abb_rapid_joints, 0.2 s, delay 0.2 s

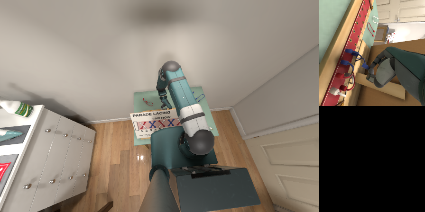R joints -12 74 87 74 121, 363 86 91, -57 40 -71, -57 -82 0, 0, tips 16 38 107, 19 51 108, 7 45 63. Torso joints 833. Base. Head -6 63. Camera 3 167 965, 45 -4 -89, -10 -100 0
MoveAbsJ [-12.0,74.1,86.8,74.1,121.2], vmax, fine, tool0;
g_MoveTo 0.0;
Set_thumb [16.5,37.5,106.6];
Set_index [19.1,50.7,108.5];
Set_middle [6.8,45.3,63.2];
Set_torso [833.4];
Set_base [0.0,0.0,0.0];
Set_head [-5.6,63.1];

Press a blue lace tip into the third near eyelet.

MoveAbsJ [-12.0,74.1,86.8,74.1,121.3], vmax, fine, tool0;
Set_thumb [17.5,41.6,104.5];
Set_index [20.1,46.7,105.4];
Set_middle [6.8,44.1,65.3];
